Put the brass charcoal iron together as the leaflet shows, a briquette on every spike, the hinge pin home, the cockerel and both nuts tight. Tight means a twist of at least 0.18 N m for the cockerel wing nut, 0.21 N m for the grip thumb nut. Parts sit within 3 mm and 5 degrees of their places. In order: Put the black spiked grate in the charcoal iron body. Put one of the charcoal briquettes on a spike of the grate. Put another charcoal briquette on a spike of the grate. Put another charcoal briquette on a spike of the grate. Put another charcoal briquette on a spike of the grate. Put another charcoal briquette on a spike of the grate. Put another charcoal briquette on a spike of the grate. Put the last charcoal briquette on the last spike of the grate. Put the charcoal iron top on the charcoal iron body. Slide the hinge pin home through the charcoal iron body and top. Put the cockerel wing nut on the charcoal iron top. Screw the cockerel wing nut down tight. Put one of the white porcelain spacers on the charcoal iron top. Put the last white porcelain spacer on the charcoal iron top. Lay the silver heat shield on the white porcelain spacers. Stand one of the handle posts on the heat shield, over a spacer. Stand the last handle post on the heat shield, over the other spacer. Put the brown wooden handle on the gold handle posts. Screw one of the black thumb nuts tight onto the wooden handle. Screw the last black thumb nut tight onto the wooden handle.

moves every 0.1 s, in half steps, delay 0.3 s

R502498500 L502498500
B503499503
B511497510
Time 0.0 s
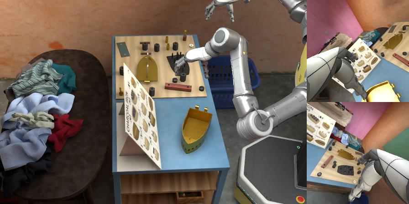C545 R589772662500600500402500522104t509490633i525612635m507613635r489613631e646748732 L549775564500600500598500478104t509510633i525388635m507387635r489387631e602773489

B521493519
B531490529
R496504504 L496502504 B540488537
B547487543
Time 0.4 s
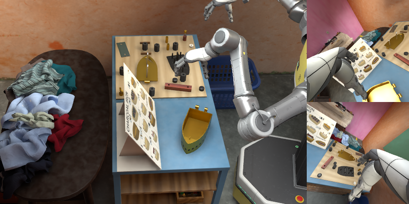C545 R586772660500600500402500520104t509490633i525612635m507613635r489613631e643748732 L548774562500600500598500480104t509510633i525388635m507387635r489387631e602773488

B551486546
B551486547
B550486546
B546487542
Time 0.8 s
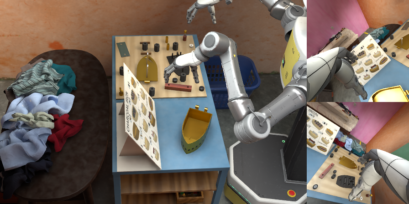C545 R563773655500600500400500509104t509490633i525612635m507613635r489613631e615748732 L536775553500600500600500491104t509510633i525388635m507387635r489387631e599773486

B539489535
B530491528
B520494519
hold
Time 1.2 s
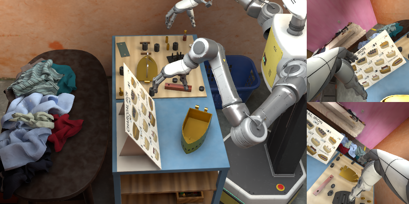C545 R538773644500600500400500497104t509490633i525612635m507613635r489613631e580748728 L525775540500600500600500503104t509510633i525388635m507387635r489387631e596773481

hold
hold
hold
hold
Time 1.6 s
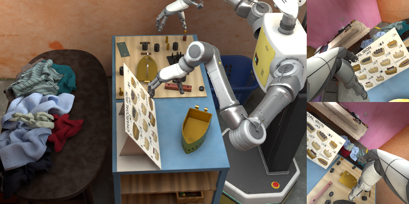C545 R530773640500600500400500492104t509490633i525612635m507613635r489613631e564748724 L521775535500600500600500508104t509510633i525388635m507387635r489387631e595773479

R498500502
Ri499500500m500495500r500499500
Ri496500500m499469495r499481501 L506496501
Ri494500500m499443473r499449488
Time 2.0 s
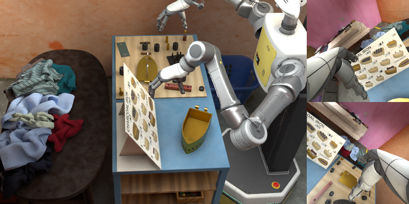C545 R530772640500600500400500492104t509490633i525612635m507613635r489613631e564748724 L522775535500600500600500508104t509510633i525388635m507387635r489387631e594773479

Ri493500499m500447455r500435456
Ri497500500m500472455r501456447
Ri497502499m501492478r502485461
Ri499503499m501498492
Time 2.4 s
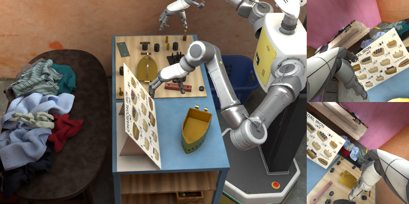C545 R531772640500600500400500492081t509490633i520611635m506564618r488572625e564748724 L522775535500600500600500508104t509510633i525388635m507387635r489387631e595773479

Rm500499496r501500493
Rt501503501i500499501r500501495
Rt501507501i500494501
Rt502510501i500491501
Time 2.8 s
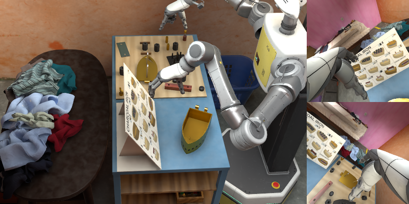C545 R531772640500600500400500492073t509490633i516611635m507547584r490543576e564748724 L522775535500600500600500508104t509510633i525388635m507387635r489387631e595773479

Rt502510500i500491500
Rt502509500i500491500
Rt502509500i500490500
Rt502510500i500490500
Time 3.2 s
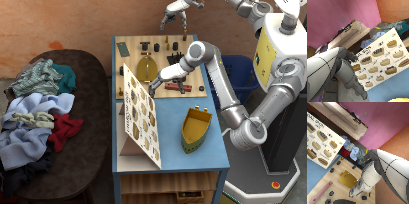C545 R531772640500600500400500492060t510499634i517603636m506547581r489544571e564748724 L522775535500600500600500508104t509510633i525388635m507387635r489387631e595773479

Rt502510500i500489500
Rt502509500i500490500
Rt502509500i500490500
Rt501508500i499495500
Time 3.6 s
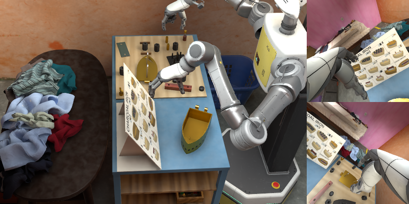C545 R531772640500600500400500492041t512511634i517590636m506547581r489544571e564748724 L522775535500600500600500508104t509510633i525388635m507387635r489387631e595773479

Rt501506500i499495500
Rt500505499i501490498m500500499r500500499
Rt500498500i500498500r499500500
Rt500500501i500501500r500500501
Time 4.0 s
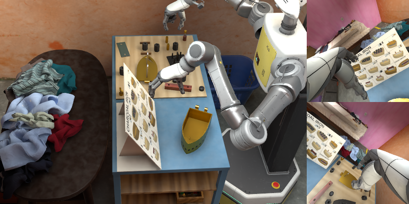C545 R531772640500600500400500492025t514522634i516580636m506547581r489544571e564748724 L522775535500600500600500508104t509510633i525388635m507387635r489387631e595773479

Rt500509499i500493499m500500499r500500499
Rt500501500i499500500m500500501r501500500
Rt500499500
Rr500500501
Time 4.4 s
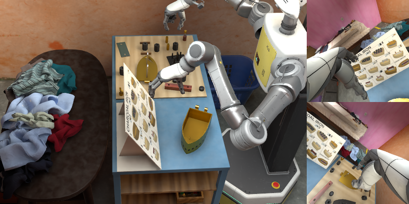C545 R531772640500600500400500492022t514524635i517576635m506547580r489544572e564748724 L522775535500600500600500508104t509510633i525388635m507387635r489387631e595773479

hold
hold
R504496501
hold
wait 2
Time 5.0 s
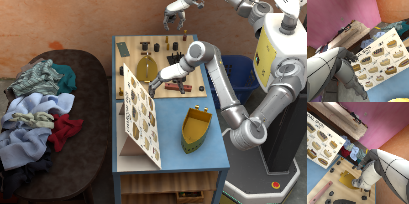C545 R531772640500600500400500492020t514525634i516576635m506547581r489544572e564748724 L522775535500600500600500508104t509510633i525388635m507387635r489387631e595773479

hold
R506500499496500497500
R511506494493500495500
R516510489486500489500e501512506
R522514482479500482500e501516506
R529516475474502477500e500524510
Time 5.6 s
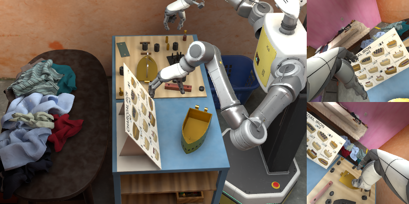C545 R531772640501600499400501492020t514525634i516576635m506547581r489544572e564748725 L522775535500600500600500508104t509510633i525388635m507387635r489387631e595773479

R534516470467504471500e501532515
R541512465460506464500e503536517
R546506462456510455500e505534517
R550494461449514447500e508542522
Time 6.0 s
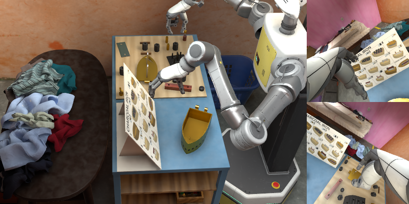C545 R536775635512598486401511492020t514525634i516576635m506547581r489544572e565751726 L522775535500600500600500508104t509510633i525388635m507387635r489387631e595773479

R548480461444518440500e510548524
R542464461440524431500e511550525
R531446467438530423500e515554527
R512430478437534414500e517556526
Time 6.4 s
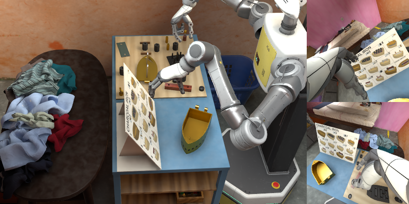C545 R546776626538581456408538491020t514525634i516576635m506547581r489544572e566757730 L522775535500600500600500508104t509510633i525388635m507387635r489387631e595773479

R489416492435540404500e522560531
R460408508435544396500e524560531
R427410529434546387500e530558532
R394418551434548377500e533562531
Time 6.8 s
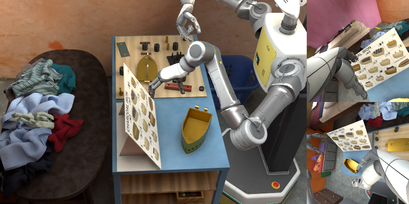C545 R553763617555528421437575483021t514525634i516576635m506547581r489544572e569767735 L522775535500600500600500508104t509510633i525388635m507387635r489387631e595773479

R381420566434550369500e535546531
R396420565434544367500e533528529
R415426559437538363500e528510524
R426454553440532360500e524498521
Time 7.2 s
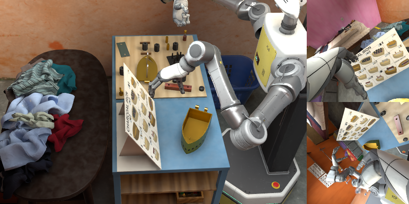C545 R537742621518456412496589455021t514525634i516576635m506547581r489544572e575777742 L522775535500600500600500508104t509510633i525388635m507387635r489387631e595773479

R431490552444526361500e521494518
R436526545450518368500e519490516
R446546534456510381500
R459560523464504393500
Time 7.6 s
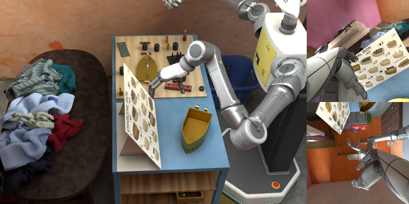C545 R514727635440445442546536419021t514525634i516576635m506547581r489544572e582778748 L522775535500600500600500508104t509510633i525388635m507387635r489387631e595773479

R471566515469502400500e507482505
R484574509472502403500e507486505
R500582502476502406500e507486505
R512584500479502408500e507480503
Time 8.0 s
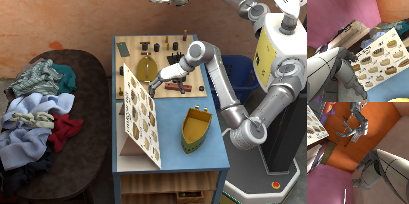C545 R500738643410499457541468414021t514525634i516576635m506547581r489544572e585774751 L522775535500600500600500508104t509510633i525388635m507387635r489387631e594773479

R522590500485502411500e509480506
R523618519501506421500e511488506
R521666557532506439500e522502514
R530700587553498457500e531516520
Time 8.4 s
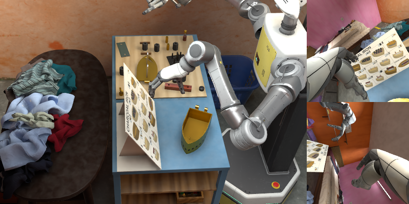C545 R499757644426549453506436423021t514525634i516576635m506547581r489544572e587771752 L522775535500600500600500508104t509510633i525388635m507387635r489387631e594773479

R548690597557486468500e529518518
R566666592555478470500e526516515
R578640582547472470500
R584616571538468473500
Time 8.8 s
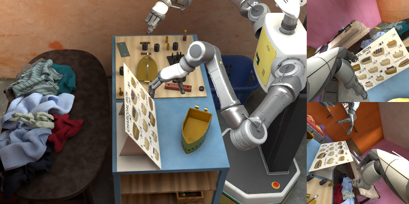C545 R505791655455583467476454415021t514525634i516576635m506547581r489544572e593771756 L522775535500600500600500508104t509510633i525388635m507387635r489387631e595773479

R585594564529466475500
R583574553521466476500
R575558545515468476500
R564542535510472480500
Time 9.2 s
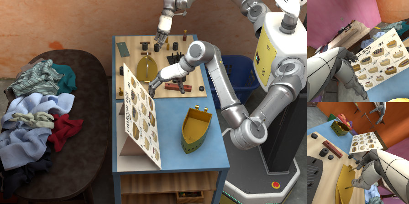C545 R521823673477597490488487402021t514525634i516576635m506547581r489544572e600773760 L522775535500600500600500508104t509510633i525388635m507387635r489387631e595772479

R554530527507478485500
R541520520504484489500
R526512513503488493500
R513504507
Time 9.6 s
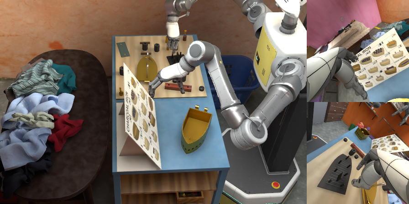C545 R538837684494600498510499400021t514525634i516576635m506547581r489544572e604774762 L522775535500600500600500508104t509510633i525388635m507387635r489387631e595773479

R506500501500498498500
hold
hold
hold
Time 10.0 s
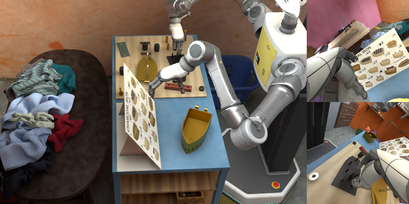C545 R544840687500600500519500402021t514525634i516576635m506547581r489544572e605774762 L522775535500600500600500508104t509510633i525388635m507387635r489387631e595773479

hold
R500498498
hold
R500498498
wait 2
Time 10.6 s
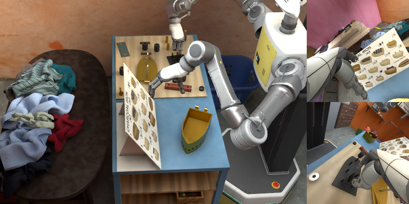C545 R544840687500600500519500402021t514525634i516576635m506547581r489544572e605774762 L522775535500600500600500508104t509510633i525388635m507387635r489387631e595773479

R502490500 L508494489500498500500
R502486500 L514490478500494500500e521482486
R502494498 L526482458500490500500e542466474
R504506499 L539474438500484500500e560460465
L546466421500480502500e581446459
R502504500 L552466412500478500500e591446461
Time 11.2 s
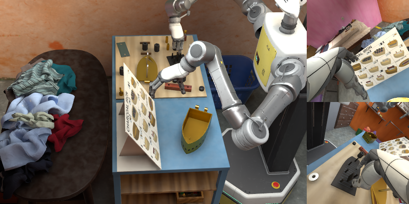C545 R544839687500600500519500402021t514525634i516576635m506547581r489544572e605774762 L523774533500600500600500510104t509510633i525388635m507387635r489387631e597771477

L555462407500476500500e590458467
L555462407500476500500e582468475
L555462407500476500500
L555462407500476498500
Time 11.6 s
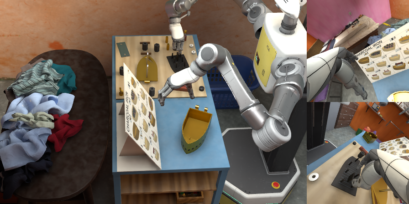C545 R544840687500600500519500402021t514525634i516576635m506547581r489544572e605775762 L531768518500600500597500523104t509510633i525388635m507387635r489387631e613760469

L557462407500476498500
L557462407498476500500
L557462407498476500500
L555462407498474500500
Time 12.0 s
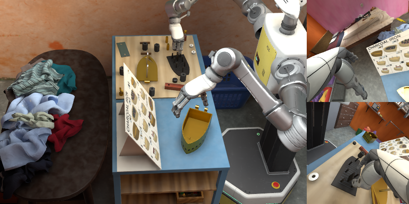C545 R544840687500600500519500402021t514525634i516576635m506547581r489544572e605775762 L543761498500600501592500540104t509510633i525388635m507387635r489387631e632753465

L555464409500476500500
R502498500 L554464411498476500500
L551466418498478500500
L542472431498482500500
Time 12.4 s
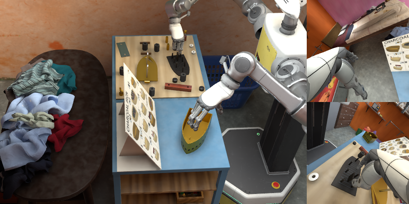C545 R544840687500600500519500402021t514525634i516576635m506547581r489544572e605775762 L554753479500600501583500555104t509510633i525388635m507387635r489387631e650744465

L530480451498488500500
L520486471498492500500
L511494488
hold
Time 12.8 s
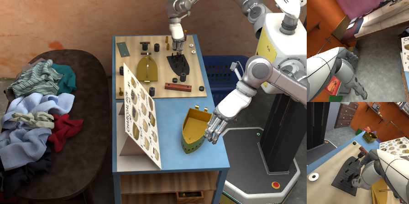C545 R544840687500600500519500402021t514525634i516576635m506547581r489544572e605775762 L564746462500600501574499567104t509510633i525388635m507387635r489387631e663736469

hold
hold
hold
L504498501
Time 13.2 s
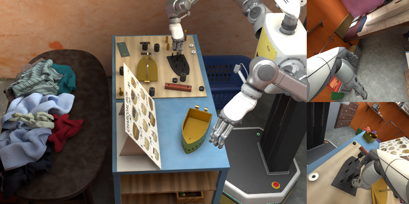C545 R544840686500600500519500402021t514525634i516576635m506547581r489544572e604775762 L566745457500600500572500570104t509510633i525388635m507387635r489387631e664734470

hold
hold
L504498501
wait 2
R500510500502498502500 L504498503
R498522502
R498534500
R500536500
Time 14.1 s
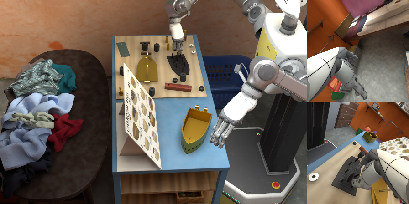C545 R544840687500600500519500402021t514525634i516576635m506547581r489544572e605775762 L566745457500600500572500570104t509510633i525388635m507387635r489387631e665734470

R502526500
hold
hold
hold
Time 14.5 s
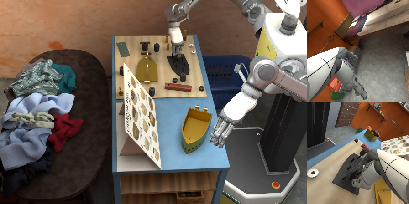C545 R544847686500600501519501402021t514525634i516576635m506547581r489544572e603779761 L566745458500600500572500570104t509510633i525388635m507387635r489387631e665734470

Rt501505500i500496500
Rt501506500i500495500
Rt501506500i500495500
Rt501505500i500495500
Rt500504500i500495500
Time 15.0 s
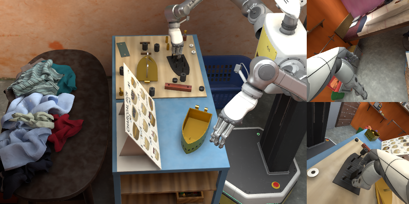C545 R544847686499600501519501402019t514526634i516576635m506547581r489544572e604779761 L566745458500600500572500570104t509510633i525388635m507387635r489387631e665734470

Rt501504500i501494500
R502498500t501507498i501492498m500500499r500500499
Rt502522492i503478492m500500497r500500497
Rt504535484i506466483m500500496r500500497
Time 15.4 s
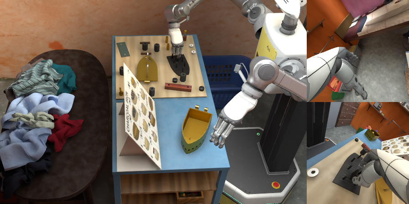C545 R544847687499600501519501402010t515532635i516570636m506547580r489544572e604779761 L566745458500600500572500570104t509510633i525388635m507387635r489387631e665734470

Rt505539482i508463481r500500497
Rt505539482i508462481m500500497r500500497
Rt505539482m500500497r500500497
Rt505539481m500500497r500500497
Rt505539481m500500497r500501497
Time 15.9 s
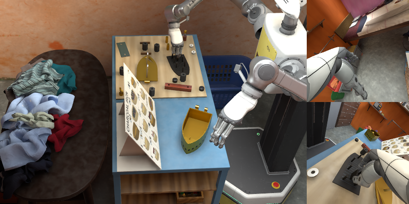C545 R544847686499600501519501402007t516534634i517567635m507547577r489544568e604779761 L566745458500600500572500570104t509510633i525388635m507387635r489387631e665734470

Rt505539481m500500497r500501497
Rt505539482m500500497r500501497
R502488500t505539482m500500497
R502472500t505539481m500500497r500501498
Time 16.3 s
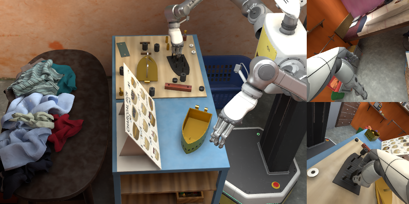C545 R544847686499600501519501402007t516534634i516568635m507547573r489544564e604779761 L566745458500600500572500570104t509510633i525388635m507387635r489387631e665734470

R502456500t505539481i508462480m500501498
R502446498t504538482r499501499
R505436487498502500500t504537482m500501499
R506420469498506500500t504537482r500501500
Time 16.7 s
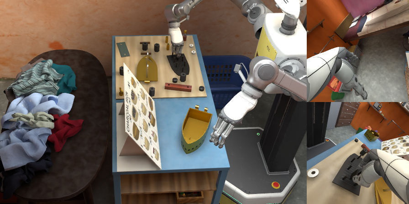C545 R544845687500600501520501402007t516535634i516568636m507547569r489545561e604778762 L566745458500600500572500570104t509510633i525388635m507387635r489387631e665734470

R510416447496508499500t504537482
R513422425496510501500t504537483
R516442407494512501500t504537483
R518462398494514499500t504537483e454508477
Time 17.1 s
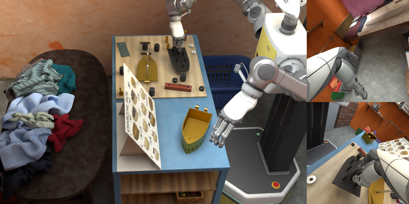C545 R544833684499600501518501402007t516535634i516568636m507548568r489546560e604773762 L566744458500600500572500570104t509510633i525388635m507387635r489387631e665734470

R519482394494514499500t504537483e447518471
R517492393494514501500t504537483e441524466
R519496394492514500500t504537482
R519496392492516500500t504537482
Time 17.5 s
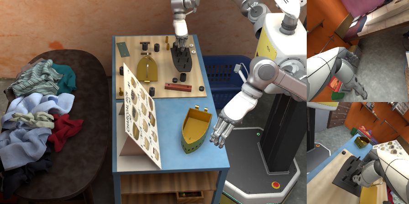C545 R547821665499600499509499400007t516535634i516568636m507548568r489547560e597772758 L566745458500600500572500570104t509510633i525388635m507387635r489387631e665734470

R519496392491516502500t504537483
R519496392491514502500t504537483
R519496394491514502500t504537483
R519496394494514501500t504537482
